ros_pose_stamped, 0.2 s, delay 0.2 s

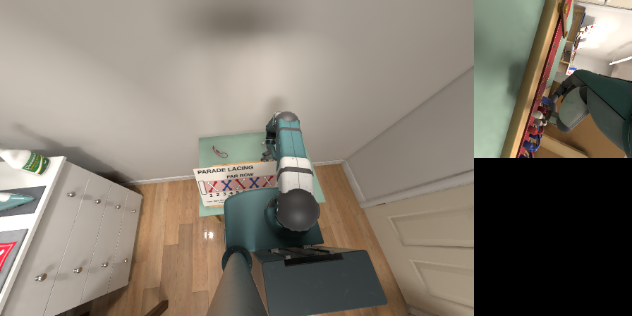R 398 -44 49, -51 68 -53, -80 -60 0, 0, tips 15 36 106, 19 49 108, 6 45 63. Base. Head -6 63. Camera 0 168 965, 45 -4 -89, -10 -100 0
pose: {position: {x: 0.3976, y: -0.0435, z: 0.0490}, orientation: {x: -0.780, y: 0.394, z: 0.435, w: 0.217}}
gripper: {position: 0.0000}
thumb: {thumb_x: 0.0151, thumb_y: 0.0358, thumb_z: 0.1055}
index: {index_x: 0.0195, index_y: 0.0489, index_z: 0.1077}
middle: {middle_x: 0.0064, middle_y: 0.0448, middle_z: 0.0629}
base: {forward: 0.0000, left: 0.0000, turn_left: 0.000}
head: {pan: -0.098, tilt: 1.101}

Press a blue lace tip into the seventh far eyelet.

pose: {position: {x: 0.3986, y: -0.0436, z: 0.0403}, orientation: {x: -0.779, y: 0.394, z: 0.437, w: 0.218}}
gripper: {position: 0.0002}
thumb: {thumb_x: 0.0183, thumb_y: 0.0424, thumb_z: 0.1031}
index: {index_x: 0.0213, index_y: 0.0410, index_z: 0.1025}
middle: {middle_x: 0.0064, middle_y: 0.0456, middle_z: 0.0633}
base: {forward: 0.0001, left: 0.0000, turn_left: 0.000}
